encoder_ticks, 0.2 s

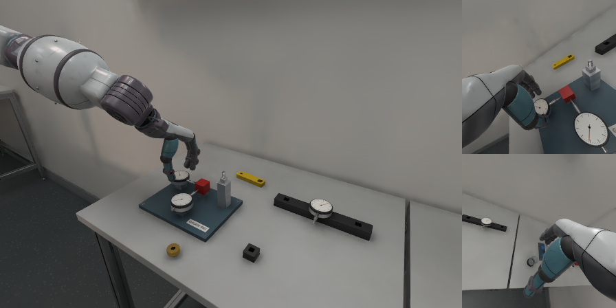R joints 78 62 -51 123 -124 86 -128, 655 -272 298, 0 0 -100, 100 0 0, 119, tips 21 -13 152, 30 130 154, 6 130 155. L joints 97 69 -103 123 35 -69 91, 616 333 77, 0 0 -100, -94 -35 0, 57, tips 22 -19 153, 30 -96 155, 5 -98 155. Torso joints 521. Camera 364 -251 439, 53 72 -45, 81 -59 0
2939,2750,1473,3442,638,3027,588,119,21,-13,152,30,130,154,6,130,155,3149,2831,871,3445,2444,1267,3079,57,22,-19,153,30,-96,155,5,-98,155,521

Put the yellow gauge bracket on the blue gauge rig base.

2937,2749,1471,3438,637,3024,586,119,21,-13,152,30,130,154,6,130,155,3186,2790,872,3407,2491,1263,3052,61,22,-18,153,30,-98,155,5,-99,155,522
